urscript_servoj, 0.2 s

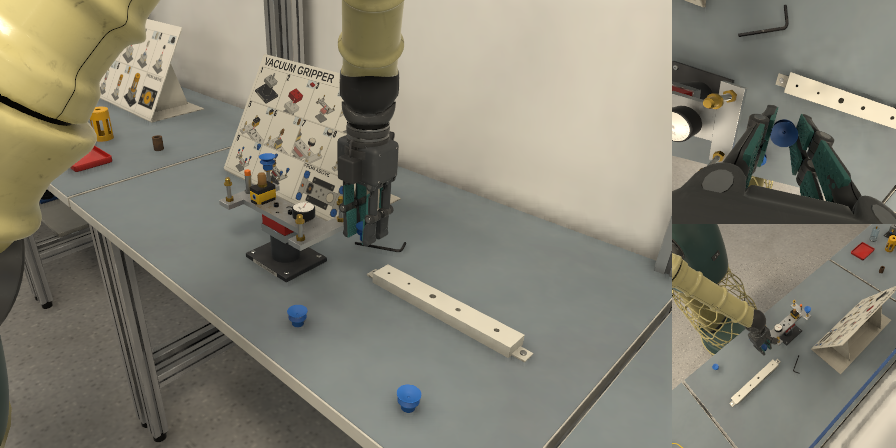R joints 144 21 7 117 -40 -34 43, 651 -289 131, 0 0 -100, -26 -97 0, 28. Torso joints 642. Camera -62 -647 576, 76 44 -48, 50 -87 -1
servoj([2.5216, 0.3712, 0.1193, 2.0451, -0.7026, -0.5916, 0.7495])
rq_move(191)
set_torso([0.642])

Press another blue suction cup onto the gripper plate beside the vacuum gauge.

servoj([2.5569, 0.3576, 0.1832, 2.0054, -0.6521, -0.6888, 0.7507])
rq_move(255)
set_torso([0.643])
